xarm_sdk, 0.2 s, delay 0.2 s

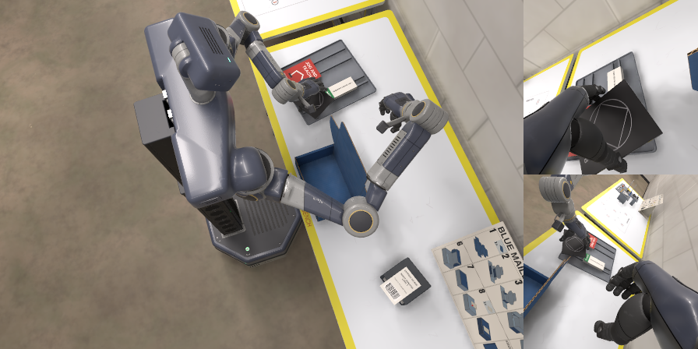R 525 -131 1215, 0 -2 -100, 0 100 -2, 49, tips 15 14 124, 21 77 125, 4 78 125, -12 79 122, -30 92 108. L 381 155 930, -1 0 -100, -89 -45 1, 96, tips 8 0 125, 23 -126 114, 4 -122 122, -14 -125 114, -36 -120 90. Base. Camera 108 -586 2353, 0 34 -94, 95 -29 -10
right.set_servo_cartesian([525.2, -131.4, 1215.2, -178.6, 0.1, 179.8])
right.set_gripper_position(434)
right.move_thumb(15.4, 13.6, 124.1)
right.move_index(21.1, 77.3, 125.4)
right.move_middle(4.1, 77.9, 125.5)
right.move_ring(-12.4, 78.7, 121.6)
right.move_little(-30.0, 91.8, 108.4)
left.set_servo_cartesian([380.6, 155.5, 930.5, 179.7, 0.0, -63.0])
left.set_gripper_position(850)
left.move_thumb(7.8, 0.3, 125.4)
left.move_index(23.4, -125.5, 113.8)
left.move_middle(4.0, -122.1, 121.6)
left.move_ring(-14.4, -124.8, 113.9)
left.move_little(-35.8, -119.8, 89.7)
base.move(0.0, 0.0, 0.0)

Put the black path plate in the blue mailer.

right.set_servo_cartesian([525.2, -131.4, 1215.5, -178.6, 0.1, 179.8])
right.set_gripper_position(436)
right.move_thumb(15.4, 13.4, 124.1)
right.move_index(21.6, 77.7, 124.9)
right.move_middle(4.1, 78.0, 125.5)
right.move_little(-31.3, 94.4, 107.3)
left.set_servo_cartesian([325.9, 85.6, 937.8, 178.3, -0.1, -88.1])
left.set_gripper_position(831)
left.move_thumb(7.1, -4.3, 126.3)
left.move_index(23.4, -125.7, 113.7)
left.move_middle(4.0, -117.1, 123.5)
left.move_ring(-14.4, -125.0, 113.8)
left.move_little(-35.2, -119.2, 90.4)
base.move(-0.2, -0.1, 0.0)
